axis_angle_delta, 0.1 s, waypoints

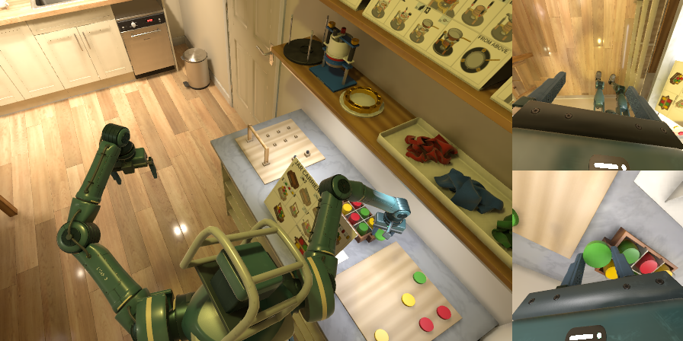R 262 -645 105, 0 0 -100, 50 86 0, 48. L 530 262 418, 0 0 -100, 0 -100 0, 110. Base. Camera -180 13 1274, 60 -15 -79, -23 -97 1

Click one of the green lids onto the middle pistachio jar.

right position: 8.0 0.3 -0.1; rotation: -0.08 0.20 -0.98 0.8; gripper: 3.8
left position: 0.0 0.0 0.0
base: 0.0 0.0 0.0
